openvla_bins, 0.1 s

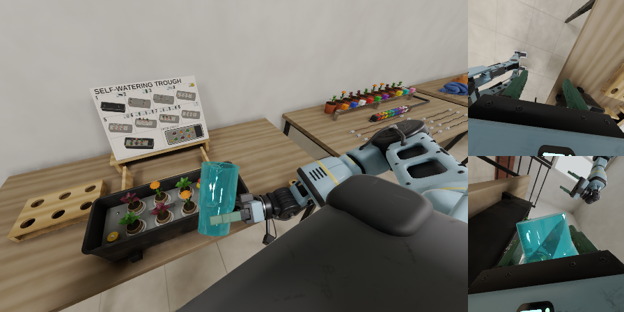R -54 162 450, -97 12 -20, 18 -19 -97, 85. L -433 287 209, -1 75 66, -51 -57 64, 69. Base. Head -32 41. Camera 1417, 0 -75 -66

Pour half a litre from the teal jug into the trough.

126 122 129 121 127 129 174 128 128 128 128 128 128 161 128 128 128 128 128
